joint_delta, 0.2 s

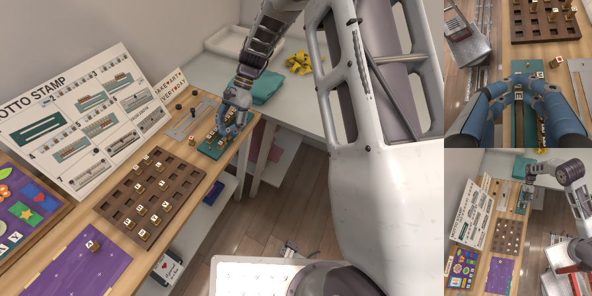R joints -11 51 90 25 68 -62, 758 199 54, -49 30 -82, 53 85 0, 0, tips 18 -4 146, 18 6 146, -18 13 147, -18 -11 147. Torso joints 430. Base. Head 2 52. Camera 278 193 578, 61 2 -79, 4 -100 0

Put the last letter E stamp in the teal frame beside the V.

R499508498501495498500t500514492i500477487m500474488r500526487 B500500500 E501500
